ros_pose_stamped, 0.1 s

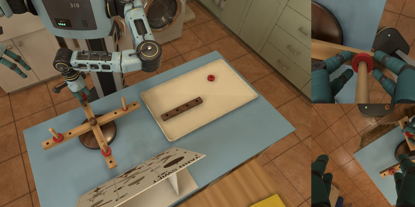R 411 -158 1106, 0 0 -100, 0 100 0, 112, tips 19 -66 131, 19 66 131, -19 66 131, -19 -66 131. L 367 43 903, 0 0 -100, -70 -72 0, 36, tips 19 26 131, 19 -26 131, -19 -26 131, -19 25 130. Base. Camera 903 401 1689, -55 -3 -83, -6 100 1
right_pose: {position: {x: 0.4110, y: -0.1581, z: 1.1061}, orientation: {x: 0.000, y: -1.000, z: 0.000, w: 0.001}}
right_gripper: {position: 0.1117}
right_thumb: {thumb_x: 0.0186, thumb_y: -0.0659, thumb_z: 0.1312}
right_index: {index_x: 0.0186, index_y: 0.0657, index_z: 0.1312}
right_middle: {middle_x: -0.0186, middle_y: 0.0657, middle_z: 0.1312}
right_ring: {ring_x: -0.0186, ring_y: -0.0657, ring_z: 0.1312}
left_pose: {position: {x: 0.3665, y: 0.0429, z: 0.9027}, orientation: {x: 0.926, y: -0.377, z: 0.002, w: 0.000}}
left_gripper: {position: 0.0358}
left_thumb: {thumb_x: 0.0190, thumb_y: 0.0256, thumb_z: 0.1305}
left_index: {index_x: 0.0186, index_y: -0.0263, index_z: 0.1311}
left_middle: {middle_x: -0.0186, middle_y: -0.0255, middle_z: 0.1310}
left_ring: {ring_x: -0.0186, ring_y: 0.0248, ring_z: 0.1305}
base: {forward: 0.0000, left: 0.0000, turn_left: 0.000}

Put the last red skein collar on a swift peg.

right_pose: {position: {x: 0.4111, y: -0.1582, z: 1.1061}, orientation: {x: 0.000, y: -1.000, z: 0.000, w: 0.001}}
left_pose: {position: {x: 0.3655, y: 0.0424, z: 0.9053}, orientation: {x: 0.926, y: -0.377, z: 0.002, w: 0.001}}
left_gripper: {position: 0.0354}
left_thumb: {thumb_x: 0.0190, thumb_y: 0.0253, thumb_z: 0.1306}
left_index: {index_x: 0.0186, index_y: -0.0255, index_z: 0.1311}
left_middle: {middle_x: -0.0186, middle_y: -0.0263, middle_z: 0.1309}
left_ring: {ring_x: -0.0186, ring_y: 0.0252, ring_z: 0.1315}
